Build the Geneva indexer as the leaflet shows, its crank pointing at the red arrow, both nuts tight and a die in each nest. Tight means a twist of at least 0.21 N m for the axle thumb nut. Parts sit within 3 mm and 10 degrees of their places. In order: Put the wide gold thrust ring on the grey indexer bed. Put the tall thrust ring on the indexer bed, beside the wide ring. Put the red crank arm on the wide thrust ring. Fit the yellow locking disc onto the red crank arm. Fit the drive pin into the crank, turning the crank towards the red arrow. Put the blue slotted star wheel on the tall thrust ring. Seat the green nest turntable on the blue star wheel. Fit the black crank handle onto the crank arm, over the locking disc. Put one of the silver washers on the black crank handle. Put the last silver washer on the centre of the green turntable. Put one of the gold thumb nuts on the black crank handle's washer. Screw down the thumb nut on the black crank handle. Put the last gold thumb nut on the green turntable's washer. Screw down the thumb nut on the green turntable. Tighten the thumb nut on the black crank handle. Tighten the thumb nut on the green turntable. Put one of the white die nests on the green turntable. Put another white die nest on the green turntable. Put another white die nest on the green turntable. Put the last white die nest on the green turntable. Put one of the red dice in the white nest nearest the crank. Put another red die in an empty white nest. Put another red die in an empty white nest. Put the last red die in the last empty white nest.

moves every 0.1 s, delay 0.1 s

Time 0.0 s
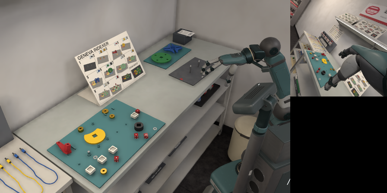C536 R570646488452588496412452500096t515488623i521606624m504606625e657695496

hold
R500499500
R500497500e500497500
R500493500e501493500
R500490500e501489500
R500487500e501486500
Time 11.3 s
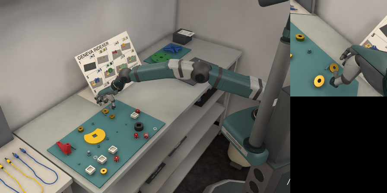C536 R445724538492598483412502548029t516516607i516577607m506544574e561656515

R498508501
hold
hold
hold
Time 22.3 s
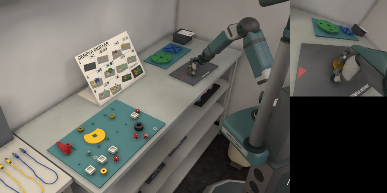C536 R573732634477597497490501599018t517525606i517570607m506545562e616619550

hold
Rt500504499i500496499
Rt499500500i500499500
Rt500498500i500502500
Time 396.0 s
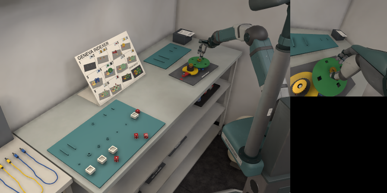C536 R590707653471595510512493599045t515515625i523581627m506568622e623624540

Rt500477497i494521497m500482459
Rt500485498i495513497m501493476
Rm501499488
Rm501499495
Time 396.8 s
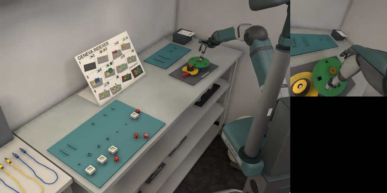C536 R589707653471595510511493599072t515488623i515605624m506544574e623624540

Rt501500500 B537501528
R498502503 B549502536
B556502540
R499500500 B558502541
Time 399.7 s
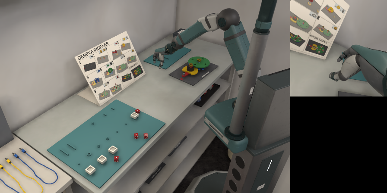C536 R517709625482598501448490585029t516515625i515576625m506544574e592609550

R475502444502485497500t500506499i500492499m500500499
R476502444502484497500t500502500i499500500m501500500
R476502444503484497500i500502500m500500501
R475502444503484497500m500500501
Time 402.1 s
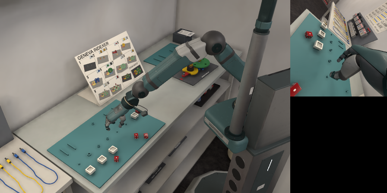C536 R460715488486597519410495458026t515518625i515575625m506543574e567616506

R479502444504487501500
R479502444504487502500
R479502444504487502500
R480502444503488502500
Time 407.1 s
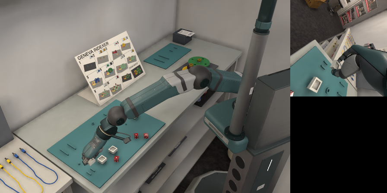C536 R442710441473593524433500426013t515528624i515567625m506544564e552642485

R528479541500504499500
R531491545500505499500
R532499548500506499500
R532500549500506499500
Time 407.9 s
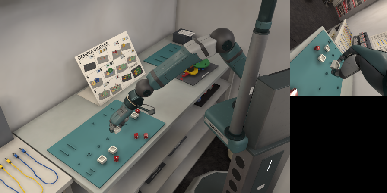C536 R467703478477593528423500437013t515528624i515567625m506545563e574611502

R531501549500508499500
R532500550501508499500
R532500550501508499500
R531500550501509500500
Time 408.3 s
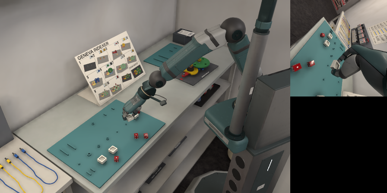C536 R481703498480593530416500446013t515527624i515567625m506545563e585603509

R531501550500510500500
R531500550500510499500
R531500550500511499500
R531500551500511499500
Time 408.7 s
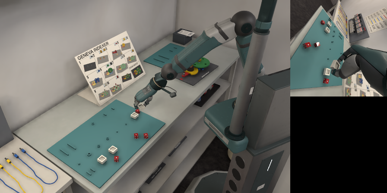C536 R495703518485593533409500458013t515527624i515567625m506545563e596599514

R532500551501512499500
R532500551501512499500
R532500551501513500500
R532500552501514500500
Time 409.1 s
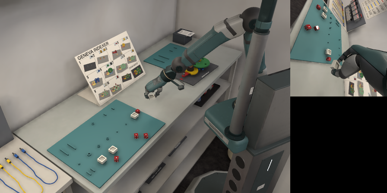C536 R508703537491593535403500475013t515527624i515567625m506545563e606596517

R532500552500514499500
R532500552500514499500
R532500552501515500500
R533500552501515500500
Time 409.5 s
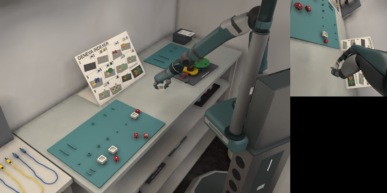C536 R522703557498593536400500495013t515527624i515567625m506545563e613595518

R533500552501515499500
R533500553501515499500
R534500553501516499500
R534500552500516500500
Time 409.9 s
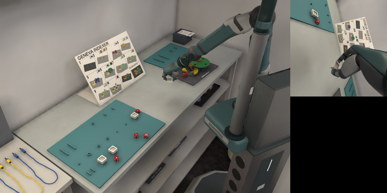C536 R535703577506593536401500516013t515527624i515567625m506545563e615595519

R534500552501516500500
R534500553501515499500
R535500553501514499500
R535500552501514499500
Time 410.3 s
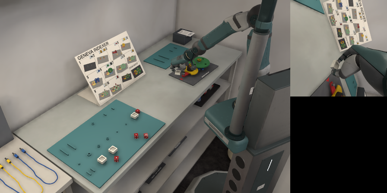C536 R549703597514593533407500538013t515528624i515567625m506545563e615595522

R535500552501514500500
R535500552500514500500
R535500551500513499500
R535499551501512499500
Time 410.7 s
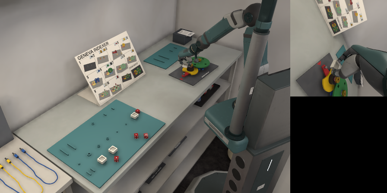C536 R562703617520593529417501555013t515528624i515567625m506545563e613596529

R536500551501512500500
R535502549501511500500
R529512542501509500500
R523521532501506500500
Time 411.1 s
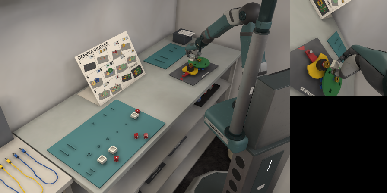C536 R576704637525593526427500568013t515528624i515567625m506545563e612599539

R514523519501503499500
R507519508
R503513503
R501508501
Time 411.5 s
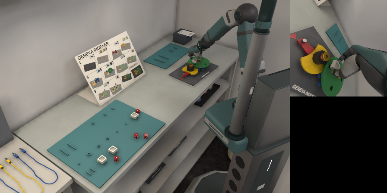C536 R580712643527593525430501571013t515528624i515567625m506545563e611603549

hold
hold
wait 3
R500501500499500500500
R501502500499500499500
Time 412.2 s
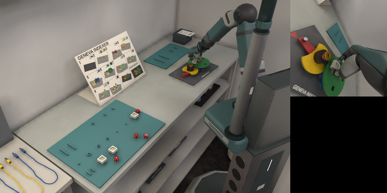C536 R581714643527593526429501571013t515528624i515567625m506545563e610604551

R501504500
R500505499
R500505499
R500505500
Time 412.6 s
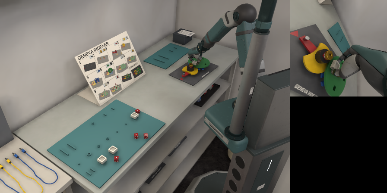C536 R581716643527593525429502571013t515528624i515567625m506545563e610604551

hold
hold
hold
R499500500500500500500
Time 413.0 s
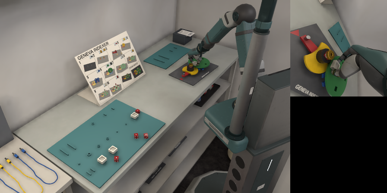C536 R581717643527593525429502571013t515528624i515567625m506545563e610604552

hold
hold
hold
hold
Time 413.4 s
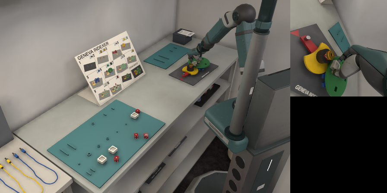C536 R581717643527593525429502571013t515528624i515567625m506545563e610605552

R500500501t502512497i502489497
Rt501504499i501496499
Rt500499500i500501500
Rt499497500i499503500
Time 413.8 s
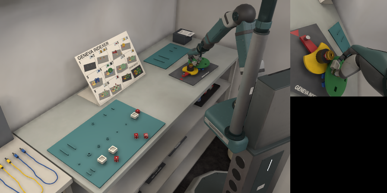C536 R581717643527593525429502571015t516527624i516568625m506545563e610605552

hold
Rt500498500
Rt500498500i500499500m500500501
Rt500498500i501500500m500499505
Ri500501500m500498507
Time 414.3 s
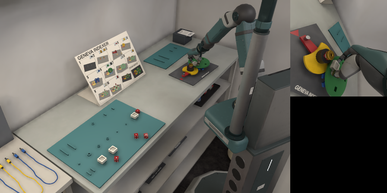C536 R581717643527593525429502571019t515524624i515570625m506545563e610605552

Rm500499507
Rm500500506
Rm500501503
Rm500500502
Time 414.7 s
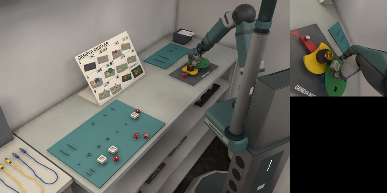C536 R581717643527593525429502571020t515523624i515571625m506543571e610605552

R499496500m500500502
R499489500
R501480501
R503472503
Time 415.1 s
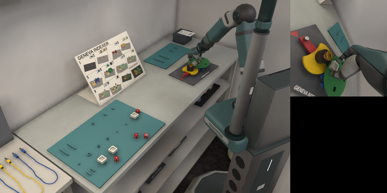C536 R580715644527593525429502571020t515523624i515571625m507543574e610604551

R506473506500501500500
R510482509500503500500
R510492510
R508498508500502500500
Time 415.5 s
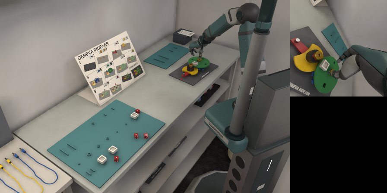C536 R583705646528593525431502572020t515523624i515571625m507543574e612602547

R504499505
hold
R501500500
hold
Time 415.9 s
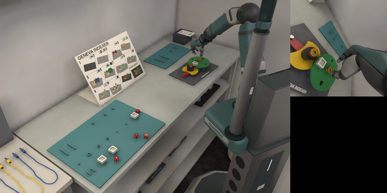C536 R585704648528593524432502573020t515523624i515571625m507543574e613602548

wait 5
R501500499
hold
R500500500
hold
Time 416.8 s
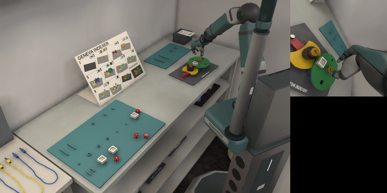C536 R585704648528593524432502573020t515523624i515571625m507543574e613602548

R499500499t500496500i500504500
R493501489500498500500
R486501478500495500500
R477502466500493500500
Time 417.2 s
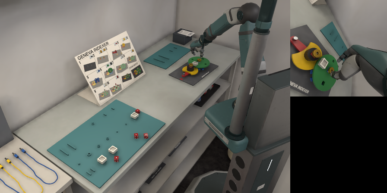C536 R583704645528593525430502572025t515520624i515575625m506543574e613601547

R471502458500491500500
R469503453500489500500
R468503452500489500500
R467504452499488500500
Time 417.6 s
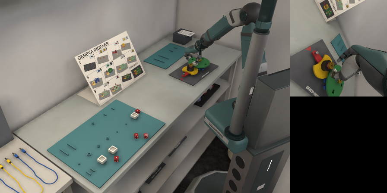C536 R572705627524593529421501562025t515519624i515575625m506543574e612598537

R466504452499488500500
R466503452500487500500
R466503451500487500500
R466503450500486500500
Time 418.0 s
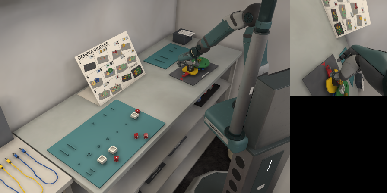C536 R558707608519592533411502546026t515519624i515575625m506543574e613596529

R466503451500486501500
R466503451499486501500
R466503450499485500500
R466503450500484500500
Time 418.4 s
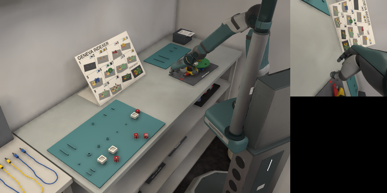C536 R545708589512592537404501527026t515519624i515575625m506543574e613595523

R466503450500484500500
R465503450499485501500
R465503449499485501500
R466503449500484501500
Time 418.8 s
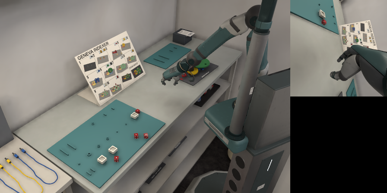C536 R531709570503592538400501505026t515519624i515575625m506543575e612595521

R467503449500484500500
R467504449499485500500
R466504449499486501500
R466503449499486501500
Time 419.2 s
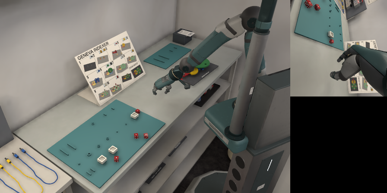C536 R518711550495592539401502483026t515519624i515575625m506543575e607596520

R467503448500486501500
R468503449500487501500
R468503449499487501500
R468503449499488500500
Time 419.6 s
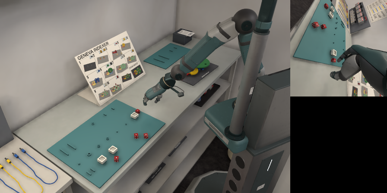C536 R504712530487592537407501464026t515519624i515575625m506543575e599598517

R468503449500488500500
R468503449500489501500
R468503449499490501500
R468503450499490501500
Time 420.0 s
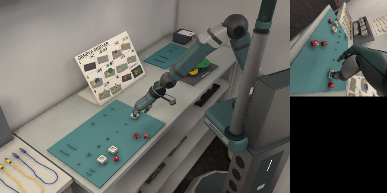C536 R492713513482592535413502451026t515519624i515575625m506543575e589601513

R468503450500491501500
R468503450500491501500
R469503450500492501500
R469503450499492501500
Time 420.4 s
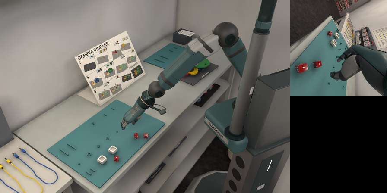C536 R477714491476592532421501439026t515519624i515575625m506543575e578607507

R469503450499493501500
R469503451500493501500
R469503451500493501500
R468503451500494501500
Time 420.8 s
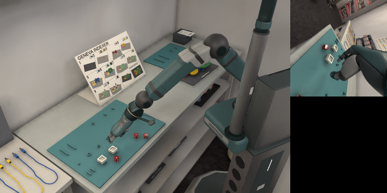C536 R465716474473592530427501432026t515519624i515575625m506543575e568616499

R470504453500494501500
R477506464500496501500
R486508476499497501500
R493507488
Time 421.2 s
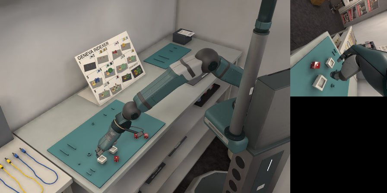C536 R452718455471592527433501426026t515519624i515575625m506543575e559627491

R497506495
hold
hold
hold
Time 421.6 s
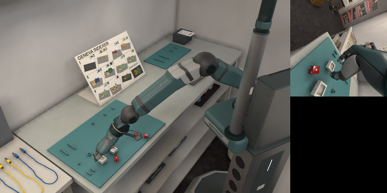C536 R451720453470591527434500425026t515519624i515575625m506543575e557630490

R501500500500500500500
R500500500
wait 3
R500505500
R499509500
R499511500
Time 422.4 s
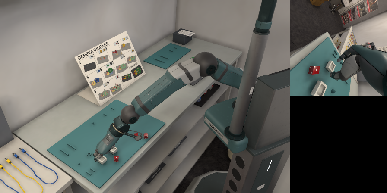C536 R451721453470591527434500425026t515519624i515575625m506543575e557631490

R500510500
R501507500
R501504500
hold
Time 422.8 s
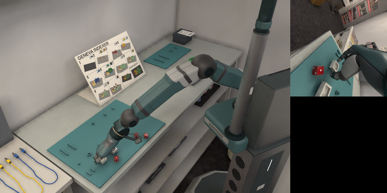C536 R451725452470592527434500425026t515519624i515575625m506543575e556633489

hold
Rt500507500i500495500
Rt500512500i500489500
Ri500489500
